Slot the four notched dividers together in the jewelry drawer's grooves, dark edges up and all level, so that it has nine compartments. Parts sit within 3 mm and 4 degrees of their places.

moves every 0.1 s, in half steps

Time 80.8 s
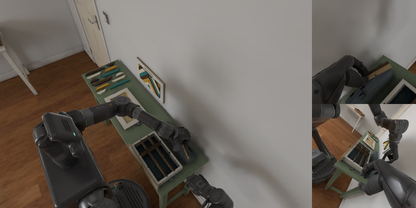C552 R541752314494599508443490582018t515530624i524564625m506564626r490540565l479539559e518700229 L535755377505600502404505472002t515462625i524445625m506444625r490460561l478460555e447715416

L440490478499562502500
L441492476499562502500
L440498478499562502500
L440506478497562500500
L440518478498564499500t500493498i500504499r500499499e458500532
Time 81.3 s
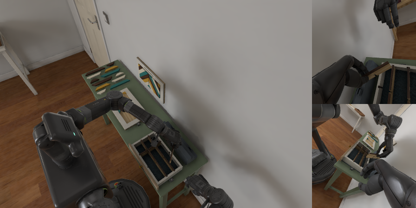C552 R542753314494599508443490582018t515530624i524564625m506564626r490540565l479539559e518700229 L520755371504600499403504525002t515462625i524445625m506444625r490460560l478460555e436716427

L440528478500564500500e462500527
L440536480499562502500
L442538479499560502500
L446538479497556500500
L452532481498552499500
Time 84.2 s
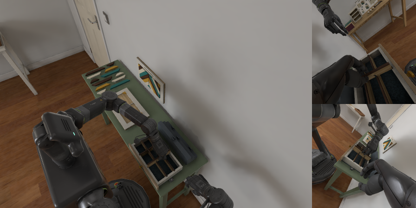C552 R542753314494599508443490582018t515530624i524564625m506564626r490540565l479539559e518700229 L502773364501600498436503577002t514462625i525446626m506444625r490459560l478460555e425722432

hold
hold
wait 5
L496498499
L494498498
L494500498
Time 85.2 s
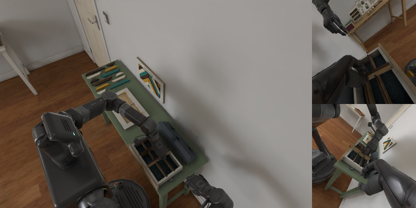C552 R542753314494599508443490582018t515530624i524564625m506564626r490540565l479539559e518700229 L501773364501600498436503577002t514462625i525446626m506444625r490459560l478460555e425722432

L496502499
L496506499i498505499
L496510499
L497516498e503500500
L498520499e502504497
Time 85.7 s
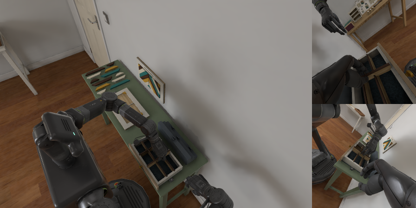C552 R542753314494599508443490582018t515530624i524564625m506564626r490540565l479539559e518700229 L501776364501600498436503577002t513462625i524446626m506444625r490459560l478460555e425723431

L497520500
L497522500t503493498i499504498
R497498500 L497522500
L496520499
L496516499
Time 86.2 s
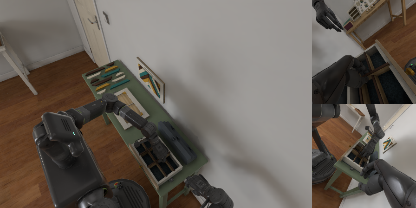C552 R542753314494599508443490582018t515530624i524564625m506564626r490540565l479539559e518700229 L501781364501600498437503577002t514462625i524446626m506444625r490459560l478460555e424725430

L497514500
hold
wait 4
Lt501496499i500502499m500501499
L497496500t499500500i500501500m500501500
L497494500t500501500i500499500m500499500
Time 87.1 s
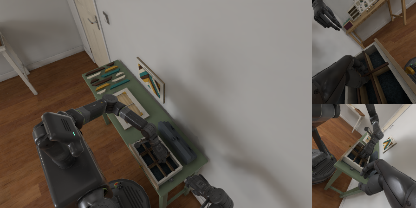C552 R542753314494599508443490582018t515530624i524564625m506564626r490540565l479539559e518700229 L501783364501600498437503577003t514463625i524446626m506444625r490459560l478460555e424726430

L497490500t500502500i500498500m500498500
L497474500t501502500i500497500m500497500
L496456502t500503500i500497500m500497500
L494438505t500506500i500492500m500493500r500500502l500500502
L486432512t501505500m500495500r500500503
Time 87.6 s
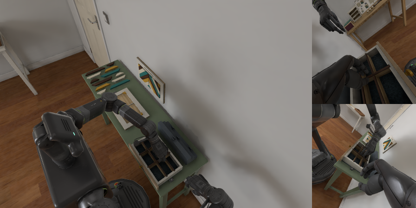C552 R542753314494599508443490582018t515530624i524564625m506564626r490540565l479539559e518700229 L501776364501600498436503577012t514467625i524441626m506439625r490459560l478460555e424723432

L470438535t501503499r500499503
L450452561r500500502l500500502
L439466577r500500502e425466545
L433472582
L432476584r500500502l501500501
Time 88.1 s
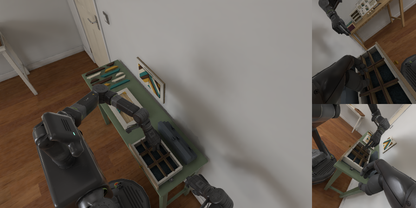C552 R541753314494599508443490582018t515530624i524564625m506564626r490540565l479539559e518700229 L489764379502600498436503577019t515470624i524436626m506436625r490459564l478460558e409715441

L433476582r500501501
L434476583r500501501
L436476582r500501501l500501501
L439476577
L447480565
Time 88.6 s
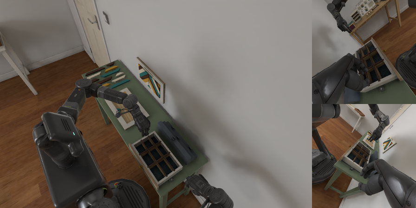C552 R542752314494599508443490582018t515530624i524564625m506564626r490540565l479539559e518700229 L473758399502600498436503577019t515470624i524436626m506436625r490460566l478461559e386709446

L461486549
L474490533
L483494520
L487496515
hold
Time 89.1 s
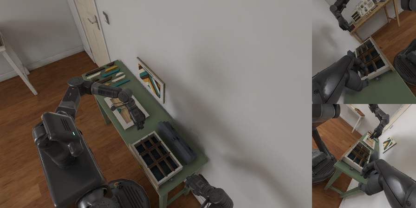C552 R541752314494599508443490582018t515530624i524564625m506564626r490540565l479539559e518700229 L467756408502600498436503577019t515470624i524436626m506436625r490460566l478461559e378706446

hold
hold
hold
hold
hold
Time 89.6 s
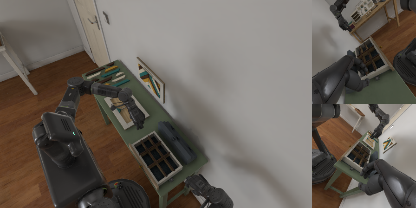C552 R541752314494599508443490582018t515530624i524564625m506564626r490540565l479539559e518700229 L467756408501600498436503577019t515470624i524436626m506436625r490460566l478461559e378706446

hold
hold
hold
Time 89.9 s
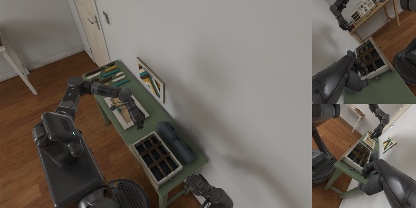C552 R541752314494599508443490582018t515530624i524564625m506564626r490540565l479539559e518700229 L467756408501600498436503577019t515470624i524436626m506436625r490460566l478461559e378706446

L500498500
hold
hold
L498498499
done
